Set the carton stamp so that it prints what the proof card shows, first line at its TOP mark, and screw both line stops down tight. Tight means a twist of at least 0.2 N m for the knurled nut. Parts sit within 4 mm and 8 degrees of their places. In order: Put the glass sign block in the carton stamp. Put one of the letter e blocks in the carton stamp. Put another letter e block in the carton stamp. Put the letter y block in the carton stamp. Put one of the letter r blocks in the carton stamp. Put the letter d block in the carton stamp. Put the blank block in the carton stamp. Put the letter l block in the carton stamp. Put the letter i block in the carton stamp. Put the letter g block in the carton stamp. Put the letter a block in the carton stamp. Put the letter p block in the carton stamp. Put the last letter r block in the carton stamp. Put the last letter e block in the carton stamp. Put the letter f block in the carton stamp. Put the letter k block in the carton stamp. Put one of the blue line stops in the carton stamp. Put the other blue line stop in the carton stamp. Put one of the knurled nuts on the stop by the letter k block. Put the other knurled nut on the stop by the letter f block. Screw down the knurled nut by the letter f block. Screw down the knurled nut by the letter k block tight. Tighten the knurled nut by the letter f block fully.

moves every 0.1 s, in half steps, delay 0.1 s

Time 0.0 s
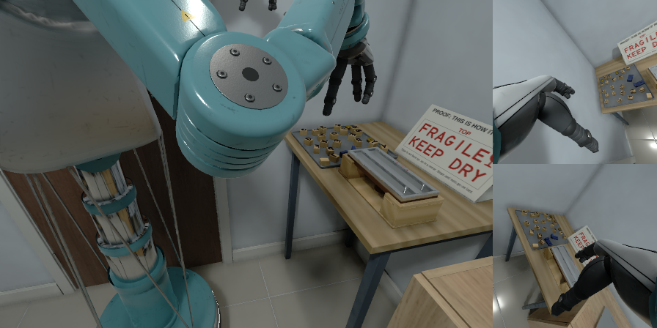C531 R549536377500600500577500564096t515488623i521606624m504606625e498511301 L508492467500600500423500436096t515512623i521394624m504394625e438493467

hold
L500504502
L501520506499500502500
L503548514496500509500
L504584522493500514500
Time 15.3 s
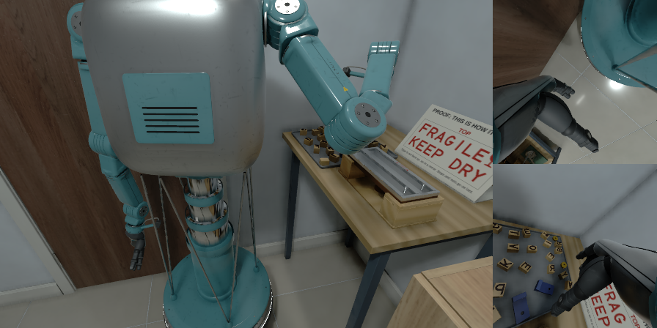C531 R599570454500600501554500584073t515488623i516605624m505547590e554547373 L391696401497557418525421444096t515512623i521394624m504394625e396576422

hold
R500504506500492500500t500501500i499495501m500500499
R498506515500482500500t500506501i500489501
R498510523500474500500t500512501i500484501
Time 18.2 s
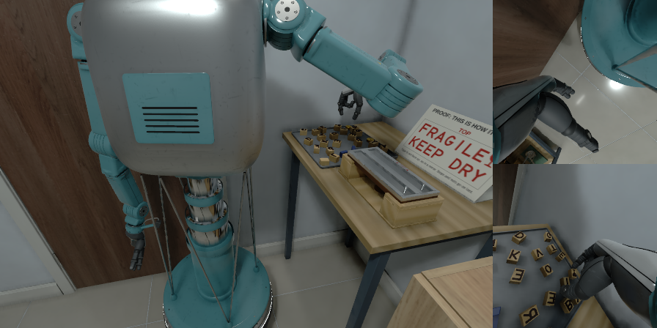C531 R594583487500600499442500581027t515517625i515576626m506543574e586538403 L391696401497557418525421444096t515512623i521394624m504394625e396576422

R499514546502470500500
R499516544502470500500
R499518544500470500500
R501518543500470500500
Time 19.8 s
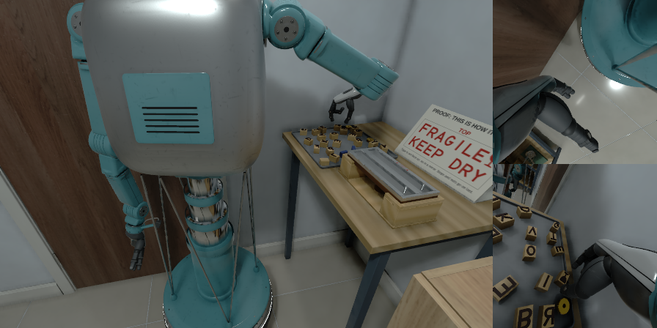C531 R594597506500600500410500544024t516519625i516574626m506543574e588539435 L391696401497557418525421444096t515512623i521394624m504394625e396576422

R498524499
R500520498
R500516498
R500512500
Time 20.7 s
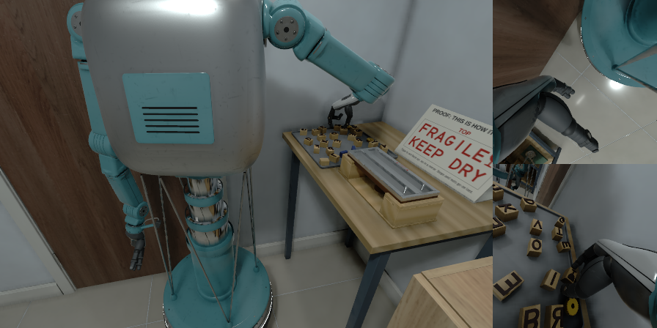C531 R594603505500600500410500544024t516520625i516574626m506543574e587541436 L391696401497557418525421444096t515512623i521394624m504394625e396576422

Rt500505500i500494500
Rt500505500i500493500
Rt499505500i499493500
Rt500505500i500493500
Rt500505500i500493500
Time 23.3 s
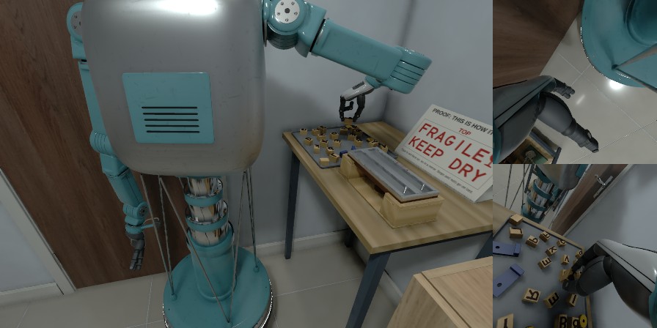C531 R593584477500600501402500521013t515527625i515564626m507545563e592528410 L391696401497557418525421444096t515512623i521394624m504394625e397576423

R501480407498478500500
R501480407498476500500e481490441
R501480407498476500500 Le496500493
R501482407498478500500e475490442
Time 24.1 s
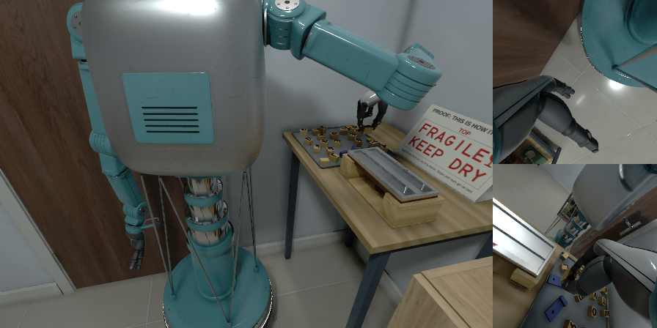C531 R594576438500600501401500489013t515527625i515564626m507545563e581528385 L391696401497557418525421444096t515512623i521394624m504394625e396576423

R505518431498488499500
R502526458498492500500
R501528481
R501518496
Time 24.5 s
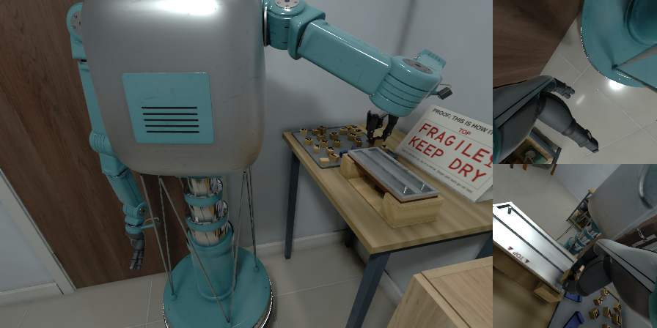C531 R595580423501600501402501480013t515527625i515564626m507545563e575528377 L391696401497557418525421444096t515512623i521394624m504394625e396576423

hold
hold
hold
Re503486497
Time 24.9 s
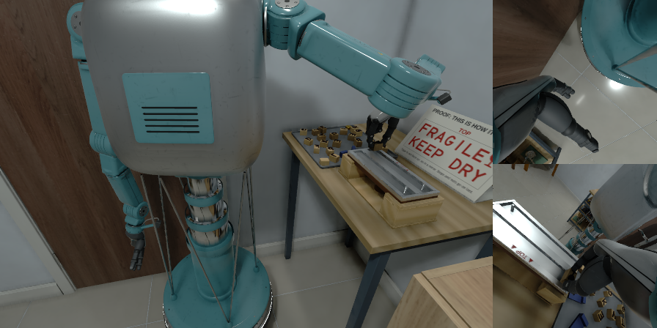C531 R595582423501600500402501479013t515527625i515564626m507545563e575529377 L391696401497557418525421444096t515512623i521394624m504394625e396576423

Re509474496 Le499500494
hold
hold
hold
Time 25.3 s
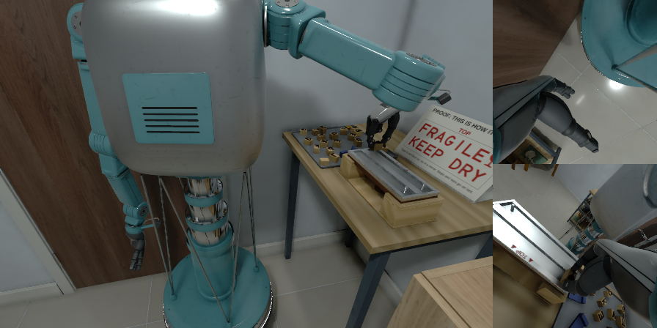C531 R595582423501600500402501479013t515527625i515564626m507545563e576526377 L391696401497557418525421444096t515512623i521394624m504394625e396576422

hold
R496502499
R491504498
hold
R496504499
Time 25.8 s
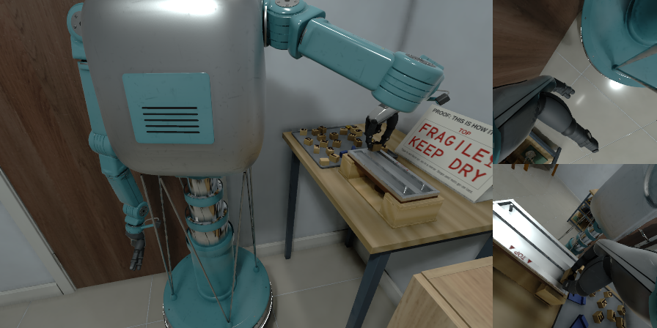C531 R594582422501600500402501479013t515527625i515564626m507545563e576526376 L391696401497557418525421444096t515512623i521394624m504394625e396576422

R498506500
R500508500
R500508500
R500510500
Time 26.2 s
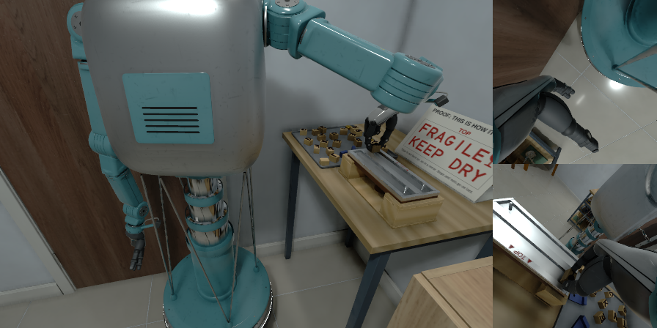C531 R594584422501600500402501479013t515527625i515564626m507545563e575526376 L391696401497557418525421444096t515512623i521394624m504394625e396576422

hold
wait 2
R498502500
R499502502
R499502504
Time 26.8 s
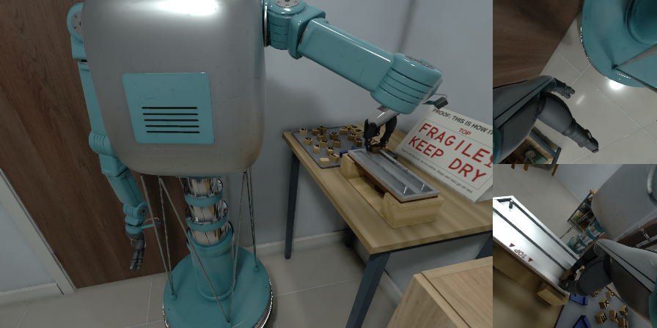C531 R594585422501600500402501479013t515527625i515564626m507545563e575527376 L391696401497557418525421444096t515512623i521394624m504394625e396576422

hold
hold
hold
Rt501508498i501492498
Rt500499500i500499500
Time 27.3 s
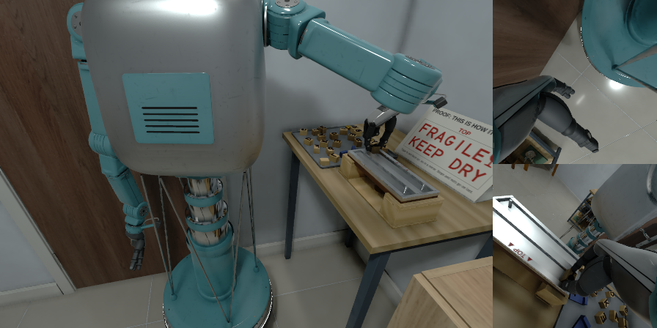C531 R594585423501600500402501479013t515527625i515564626m507545563e576527377 L391696401497557418525421444096t515512623i521394624m504394625e396576422

Ri500501500
Rt500499500i500502500
Rt500499500i500503500
Rt500498500i499504500
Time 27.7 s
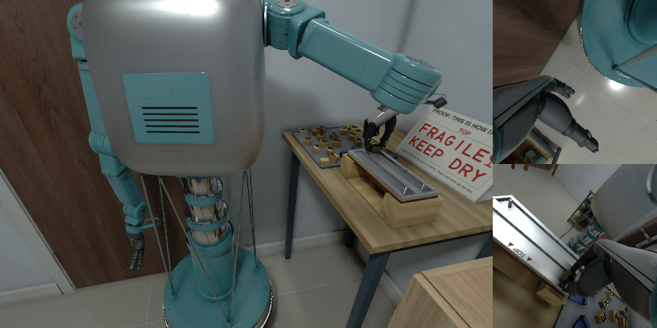C531 R593585423501600500402501479016t515524625i515564626m507545563e576527377 L391696401497557418525421444096t515512623i521394624m504394625e396576422

Rt500493499i500511499m500499504
Ri500513499
Rt500497499i500512499m500499508
Rt500501500m500499507
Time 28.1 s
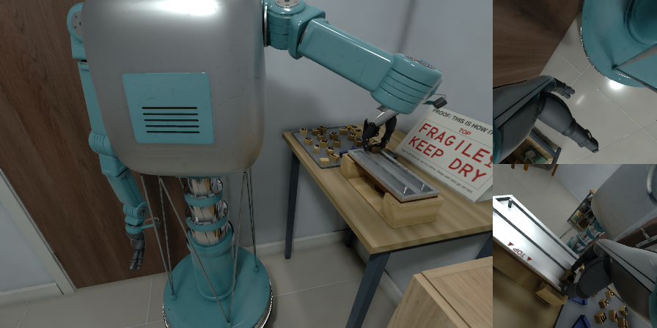C531 R593585423501600500402501479024t515519624i515573625m507544566e576527377 L391696401497557418525421444096t515512623i521394624m504394625e396576422

Ri501500500m499500506
Ri500496500m499500504
Ri500495501
hold
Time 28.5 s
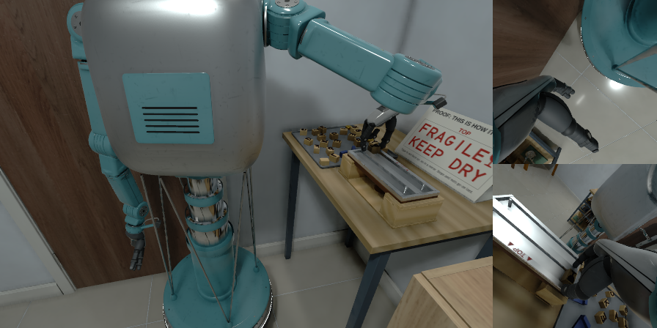C531 R593585423501600500402501479026t515519624i515577625m506543573e576527377 L391696401497557418525421444096t515512623i521394624m504394625e396576422

hold
R500492502i500498500
R500484502i500497500
R500476500i500498500
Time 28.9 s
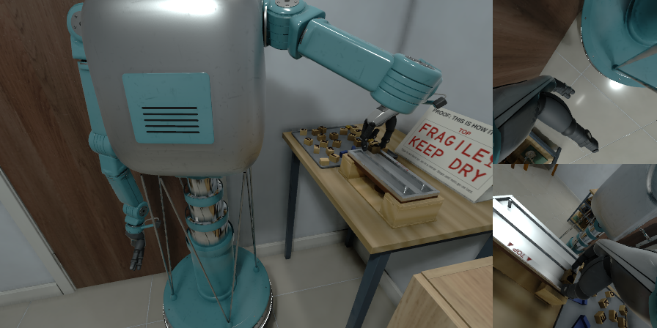C531 R593584423501600500402501479024t515520624i515575626m506543574e576527377 L391696401497557418525421444096t515512623i521394624m504394625e396576422

R500474500i500499500e503486495
R502474500 Le500498500
R502476500
R500480498
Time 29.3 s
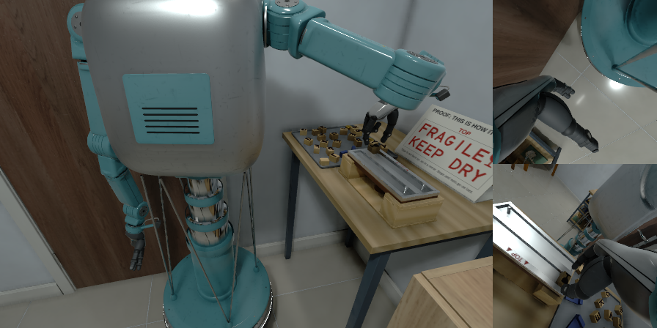C531 R594579423501600500402501479024t515520624i515573626m506543574e576524376 L391696401497557418525421444096t515512623i521394624m504394625e396577422

R500488498
R500494500
hold
hold
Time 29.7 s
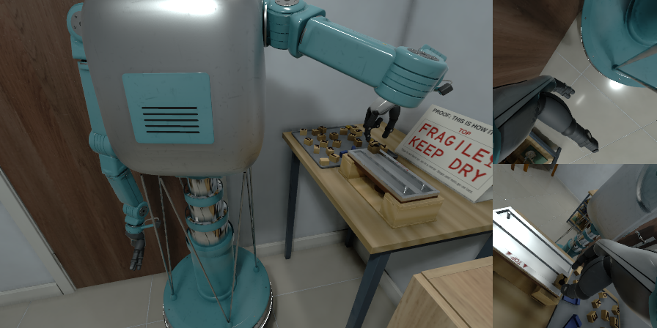C531 R594576423501600500402501479024t515520624i515573626m506543574e576523376 L391696401497557418525421444096t515512623i521394624m504394625e396576422

hold
L500498500e500498498
Re500496500 L500492502e500492498
R500502500e500492500 L500484502e501484498
Re500486500 L500478500502500500500e503476497
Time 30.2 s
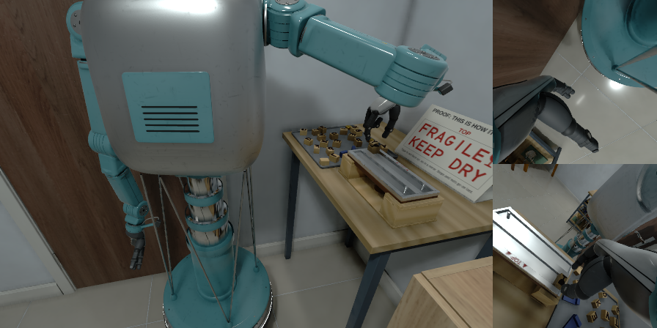C531 R594576423501600500402501479024t515520624i515573626m506543574e576523376 L391695402497557418525421444096t515512623i521394624m504394625e396576422

Re502480500 L500472500e503470497
Re502476500 L500466500e501466498
Re502474501 L500462500e501462498
Re502474501 L500460500e503460497
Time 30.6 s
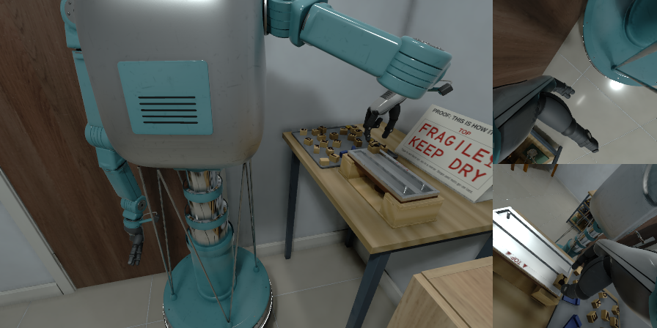C531 R594576423501600500402501479024t515520624i515573626m506543574e577519376 L391688402497558419525422443096t515512623i521394624m504394625e396570421

Re500474502 L501458498e503460497
Re500474502 L501460498e501460498
Re500476502 L500464500e501464498
Re500480502 L499468502e501470498
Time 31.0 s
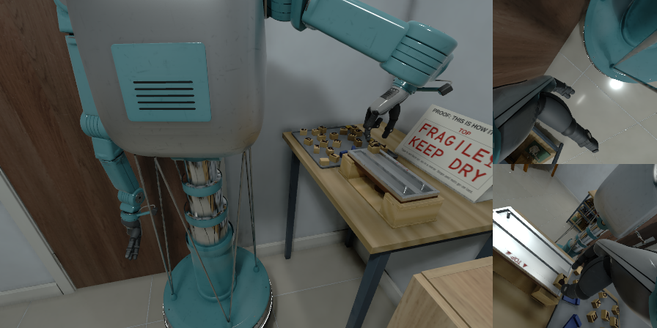C531 R594576423501600500402501479024t515520624i515573626m506543574e577514377 L391680402497558419525422443096t515512623i521394624m504394625e397561420

R500498500e500484502 L500474500e501476498
L500482498e502482500
R500498500 L500490500
L500496500498500500500
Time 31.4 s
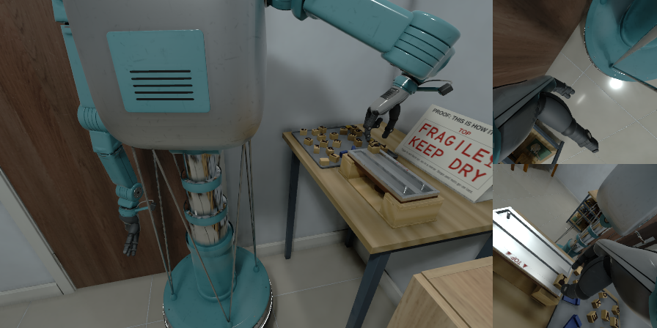C531 R594576423501600500402501479024t515520624i515573626m506543574e577510377 L391675401497558419525422443096t515512623i521394624m504394625e397556420

hold
hold
R496498516500508500500
R490498534500516500500
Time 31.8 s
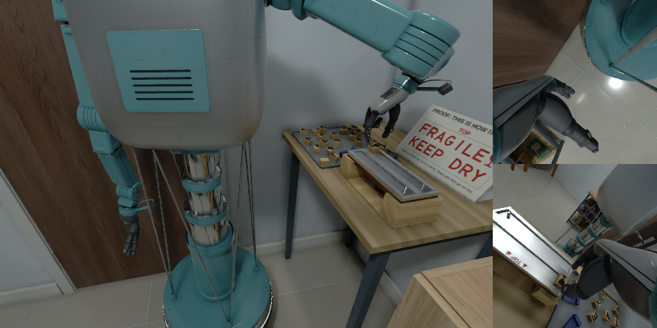C531 R594576423501600500402501480024t515520624i515573626m506543574e578510377 L391674401497557418525421444096t515512623i521394624m504394625e397555419

R486498551500526500500
R485496564500532500500
R485498570500534500500
R485504572502534500500
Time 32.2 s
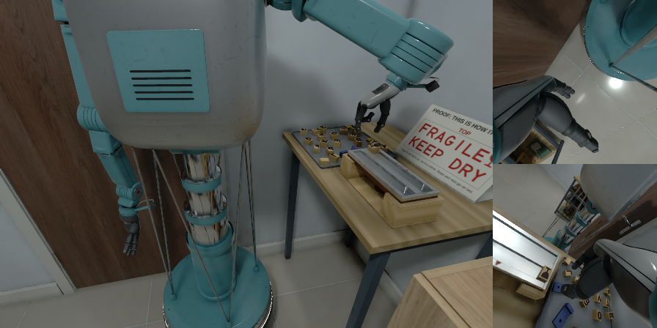C531 R591575435501600500400501500024t515520624i515573626m506543574e578513381 L391674401497557418525421444096t515512623i521394624m504394625e397555419

R485512572502536501500
R487518569502536501500
R487522571500534502500
R488524573500534500500e502520531
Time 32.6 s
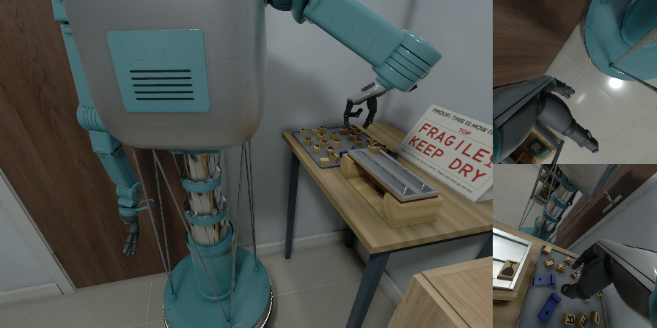C531 R588578450501600500403501525024t515520624i515573626m506543574e579518387 L391674401497557418525421444096t515512623i521394624m504394625e397555419

R486522574502534500500
R485522572502536500500
R483522570502536500500
R483520570502534500500
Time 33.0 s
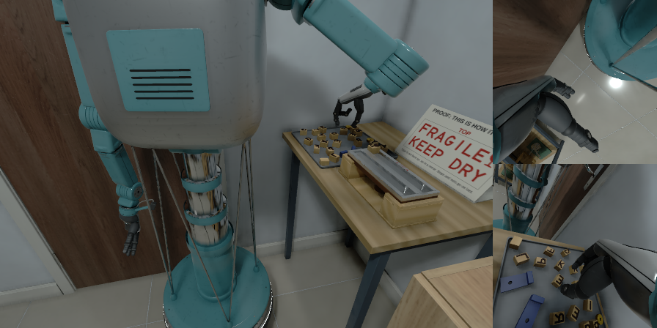C531 R585583466500600499413501549024t515520624i515573626m506543574e579523393 L391674401497557418525421444096t515512623i521394624m504394625e398555421

R485520572502534500500
R487520571502534500500
R483518570502534500500
R481518571500536502500
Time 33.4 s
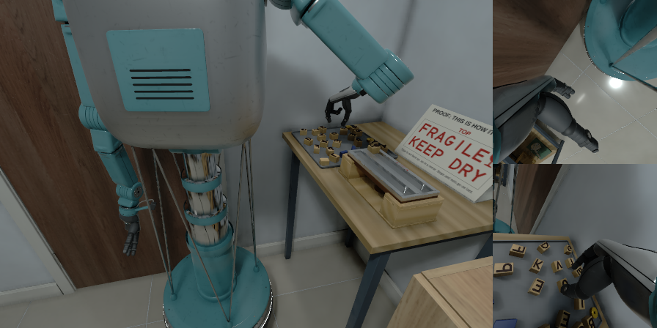C531 R581588481500600500428501570024t515520624i515573626m506543574e577529401 L391674401497557418525421444096t515512623i521394624m504394625e398555421

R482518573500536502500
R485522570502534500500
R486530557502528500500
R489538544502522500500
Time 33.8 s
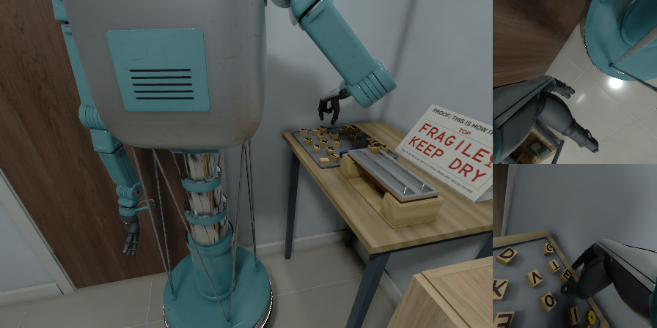C531 R578592496500600500448500585024t515520624i515573626m506543574e574535409 L391674401497557418525421444096t515512623i521394624m504394625e398555421

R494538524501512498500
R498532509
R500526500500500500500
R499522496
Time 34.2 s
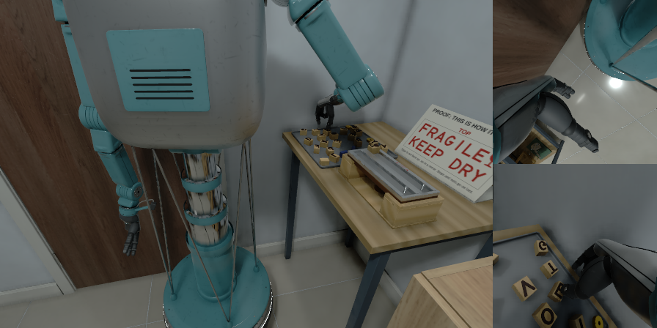C531 R577599501500600500455500589024t515519624i515573626m506543574e570539414 L391674401497557418525421444096t515512623i521394624m504394625e398555421

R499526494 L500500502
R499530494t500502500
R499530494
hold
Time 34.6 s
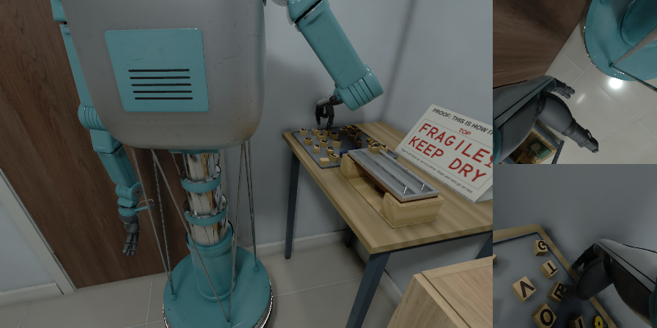C531 R577599501501600499455501589025t516518624i515573626m506543574e570539415 L391674401497557418525421444096t515512623i521394624m504394625e398555421

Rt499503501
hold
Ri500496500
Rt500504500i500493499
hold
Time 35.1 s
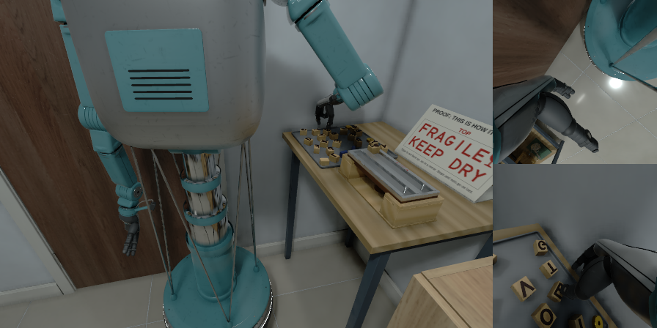C531 R577599501501600499455502589024t516519624i515572626m506543574e570539415 L391675401497557418525421444096t515512623i521394624m504394625e398555421

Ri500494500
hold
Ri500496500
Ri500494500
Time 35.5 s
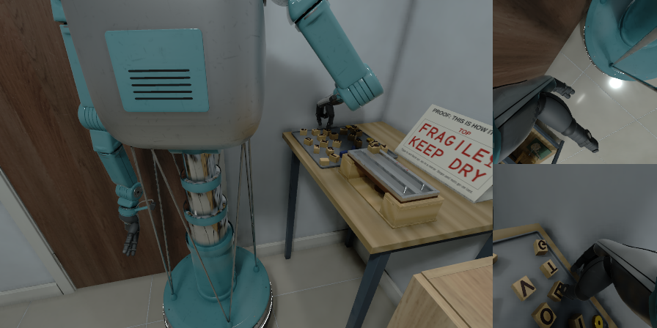C531 R577599501501600498455502589020t516519624i515566626m506543574e570539415 L391675401497557418525421444096t515512623i521394624m504394625e398555421

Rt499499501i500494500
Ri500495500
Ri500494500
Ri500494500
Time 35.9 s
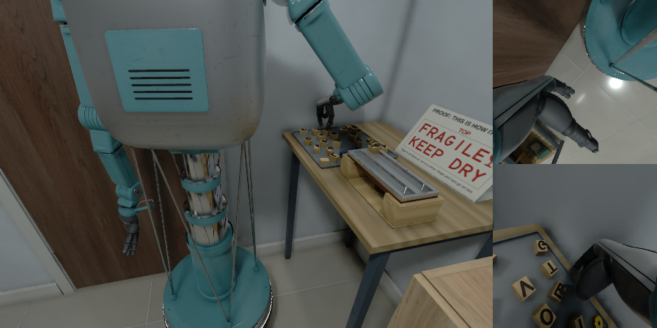C531 R577599501501600499455502589018t516518624i516559626m506543574e570539415 L391675401497557418525421444096t515512623i521394624m504394625e398555421

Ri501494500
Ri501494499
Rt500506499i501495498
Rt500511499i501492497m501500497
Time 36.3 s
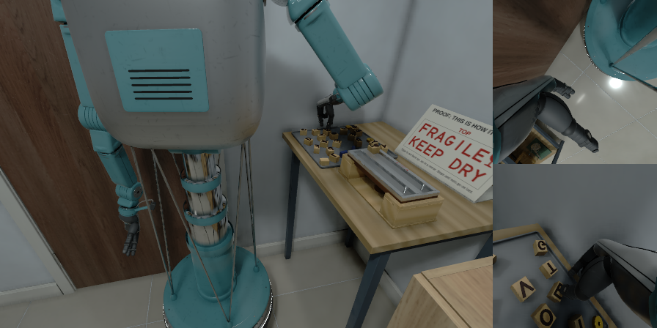C531 R577599501501600499455502589015t516518624i517552625m506543574e570539415 L391675401497557418525421444096t515512623i521394624m504394625e398555421

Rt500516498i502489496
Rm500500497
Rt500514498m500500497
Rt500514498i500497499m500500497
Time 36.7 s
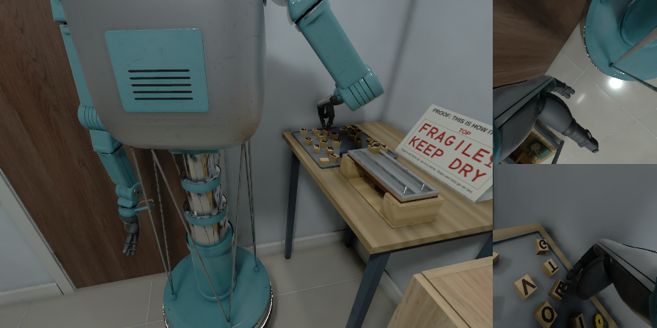C531 R577599501501600498455502589005t516522624i519541622m506543571e570539415 L391675401497557418525421444096t515512623i521394624m504394625e398555421

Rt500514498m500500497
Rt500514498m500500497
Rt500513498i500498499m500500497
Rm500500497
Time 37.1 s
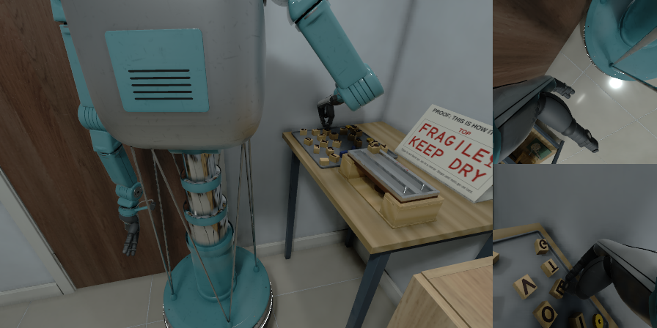C531 R577599501501600498455502589001t516526623i519540621m506543567e570539415 L391675401497557418525421444096t515512623i521394624m504394625e398555421

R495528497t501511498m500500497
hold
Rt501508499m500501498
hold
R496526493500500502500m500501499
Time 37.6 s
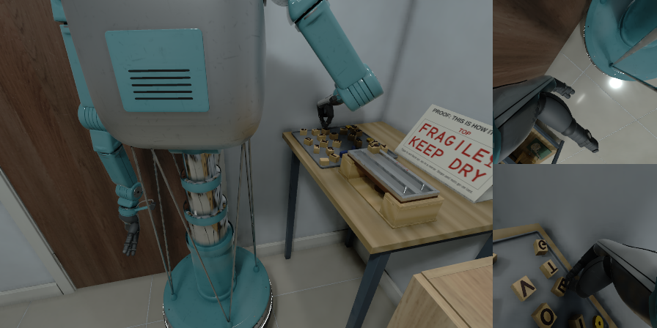C531 R577600501501600500455501589000t515532622i518542622m506544564e570539415 L391675401497557418525421444096t515512623i521394624m504394625e398555421

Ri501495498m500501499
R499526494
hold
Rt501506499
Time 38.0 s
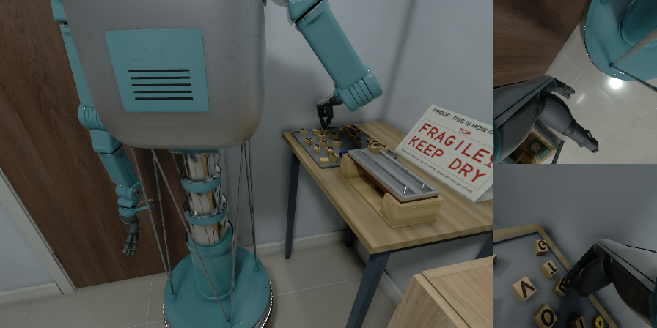C531 R577600501501600500455500589000t515533622i518543623m506545563e570539414 L391675401497557418525421444096t515512623i521394624m504394625e398555421

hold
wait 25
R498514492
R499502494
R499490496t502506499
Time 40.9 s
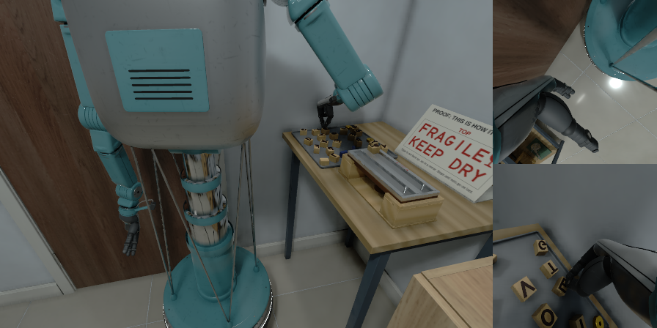C531 R576600501501600500455501589000t514534622i518543623m506545562e570539414 L391675401497557418525421444096t515512623i521394624m504394625e398555421

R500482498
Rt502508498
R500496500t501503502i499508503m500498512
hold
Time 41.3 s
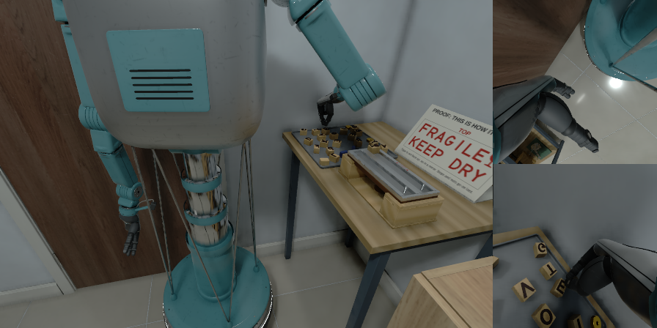C531 R576597501500600500455500589000t514533623i518543623m506545562e571538413 L391674401497557418525421444096t515512623i521394624m504394625e398555421

Rt501504501i499507502m500499510
R500498500i499508501
R501494498t500496500i497514501
R503490495t500490500i498517501
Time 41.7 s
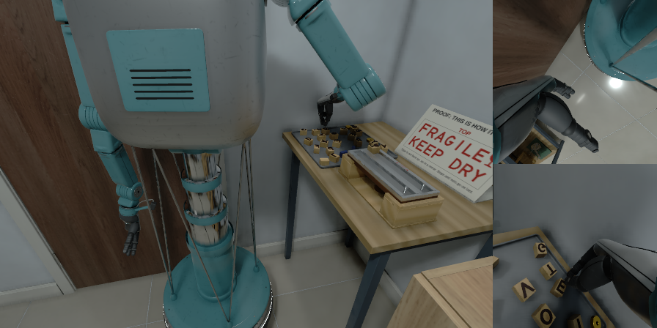C531 R576597501500600500455500589000t515536625i517549625m506543574e571538413 L391674402497557418525421444096t515512623i521394624m504394625e398555421

R504492491t500485500i498523500
R503494489t500482500i499519499
R502496491
R500498494i500506499
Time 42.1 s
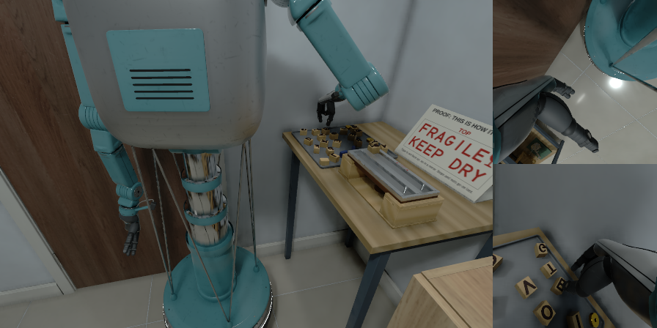C531 R577595499500600500455500589020t515523625i515572626m506543574e571537411 L391674402497557418525421444096t515512623i521394624m504394625e398555421

hold
hold
hold
hold
R503504495
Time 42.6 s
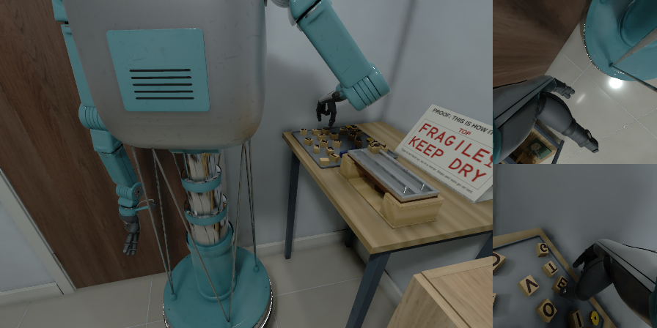C531 R577595498500600500455500589031t515515625i515578625m506543574e571537410 L391674402497557418525421444096t515512623i521394624m504394625e398555421

R506508492
R506510490
R506508492
hold
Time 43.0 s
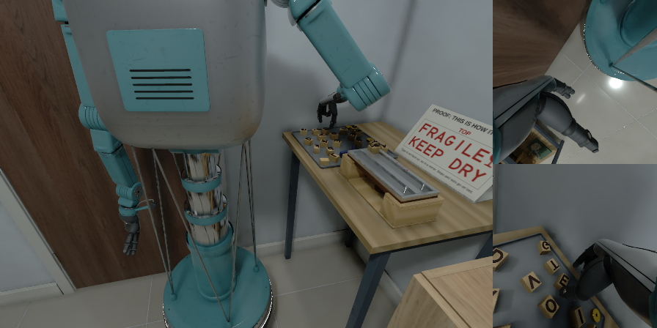C531 R578596497500600500455500589031t515515625i515578625m506543574e571537410 L391674402497557418525421444096t515512623i521394624m504394625e398555421

R501502498
hold
hold
R500506500
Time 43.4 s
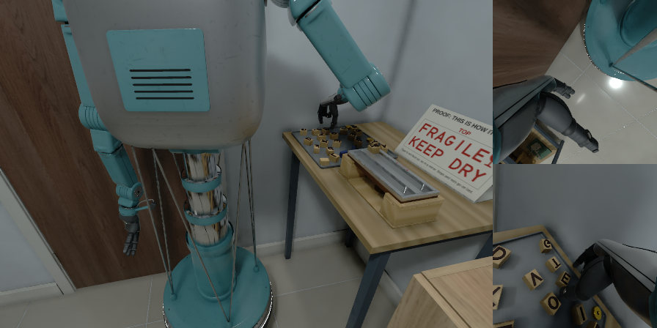C531 R578597496500600500455500589031t515515625i515578625m506543574e571537409 L391674402497557418525421444096t515512623i521394624m504394625e398555421

R500514500
R500518500
R500520500
R500518500
